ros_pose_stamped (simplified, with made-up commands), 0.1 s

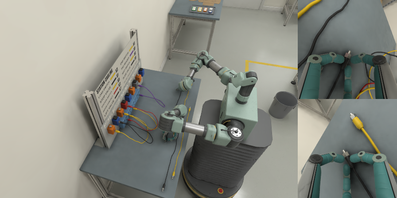R 425 -391 9, 19 -65 -74, -21 71 -68, 17, tips 0 -16 132, 15 7 132, -15 7 132. L 429 167 10, 26 63 -73, 28 68 68, 20, tips 0 17 132, 16 -7 132, -17 -8 133. Base. Camera 265 911 1299, 23 -62 -75, -95 -31 -3
right_pose: {position: {x: 0.4254, y: -0.3915, z: 0.0094}, orientation: {x: -0.131, y: 0.922, z: -0.360, w: 0.051}}
right_gripper: {position: 0.0172}
right_thumb: {thumb_x: 0.0000, thumb_y: -0.0165, thumb_z: 0.1324}
right_index: {index_x: 0.0154, index_y: 0.0066, index_z: 0.1318}
right_middle: {middle_x: -0.0151, middle_y: 0.0066, middle_z: 0.1319}
left_pose: {position: {x: 0.4288, y: 0.1674, z: 0.0101}, orientation: {x: 0.179, y: 0.913, z: 0.359, w: 0.071}}
left_gripper: {position: 0.0197}
left_thumb: {thumb_x: 0.0000, thumb_y: 0.0173, thumb_z: 0.1324}
left_index: {index_x: 0.0163, index_y: -0.0075, index_z: 0.1323}
left_middle: {middle_x: -0.0167, middle_y: -0.0076, middle_z: 0.1325}
base: {forward: 0.0000, left: 0.0000, turn_left: 0.000}

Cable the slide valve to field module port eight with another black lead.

right_pose: {position: {x: 0.4249, y: -0.3924, z: 0.0068}, orientation: {x: -0.131, y: 0.921, z: -0.362, w: 0.050}}
right_gripper: {position: 0.0123}
right_thumb: {thumb_x: 0.0000, thumb_y: -0.0130, thumb_z: 0.1329}
right_index: {index_x: 0.0128, index_y: 0.0079, index_z: 0.1321}
right_middle: {middle_x: -0.0125, middle_y: 0.0078, middle_z: 0.1322}
left_pose: {position: {x: 0.4288, y: 0.1682, z: 0.0083}, orientation: {x: 0.179, y: 0.912, z: 0.361, w: 0.071}}
left_gripper: {position: 0.0121}
left_thumb: {thumb_x: 0.0000, thumb_y: 0.0139, thumb_z: 0.1324}
left_index: {index_x: 0.0113, index_y: -0.0065, index_z: 0.1323}
left_middle: {middle_x: -0.0117, middle_y: -0.0066, middle_z: 0.1325}
